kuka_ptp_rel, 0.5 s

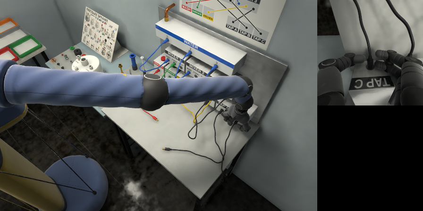R joints 74 38 -108 28 -54 23 -2, 952 -686 879, 16 8 -98, -3 100 8, 23, tips 0 -23 158, 15 22 160, -15 22 160. Torso joints 929. Base. Camera 255 -969 1961, 35 49 -80, 76 -64 -6

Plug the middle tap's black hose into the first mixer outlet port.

PTP_REL {A1 1.90, A2 4.99, A3 2.09, A4 8.98, A5 -1.78, A6 -4.56, A7 1.76}
GRIP(23.2)
SET_middle({middle_x 0.0, middle_y -1.8, middle_z 0.1})
